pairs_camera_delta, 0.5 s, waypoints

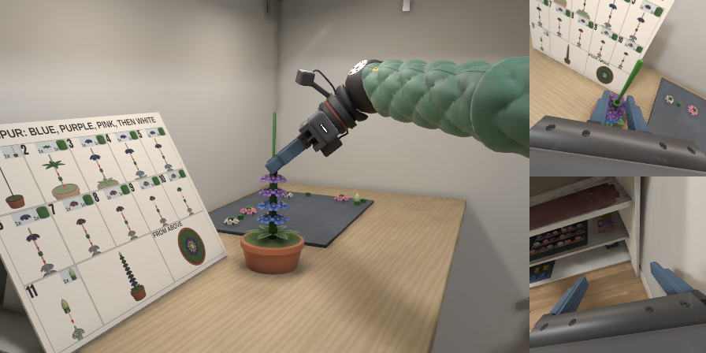R 696 295 1303, -75 45 49, 47 -16 87, 110. L 17 -22 880, -77 61 19, 10 -18 98, 28. Base. Camera 1082, 1 -98 -18

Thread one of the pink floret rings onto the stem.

R: position x=+0 y=+0 z=+0 | L: position x=+43 y=+1 z=+6 rotation rx=+0.0 ry=+0.2 rz=+0.0 | base forward=+0 left=+0 turn_left=+0.0
